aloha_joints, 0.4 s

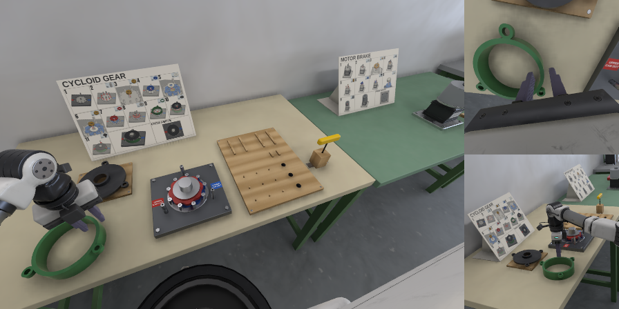R joints -96 91 82 119 85 96 -45, 580 251 52, 0 0 -100, 36 -93 0, 30. Torso joints 605. Base. Camera 246 -27 535, 66 -24 -72, -34 -94 0
[-1.672, 1.588, 1.436, 2.079, 1.491, 1.679, -0.783, 0.28, 0.605, 0.000, 0.000, 0.000]

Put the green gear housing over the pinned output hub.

[-1.670, 1.552, 1.501, 2.080, 1.555, 1.639, -0.780, 0.28, 0.605, 0.000, 0.000, 0.000]
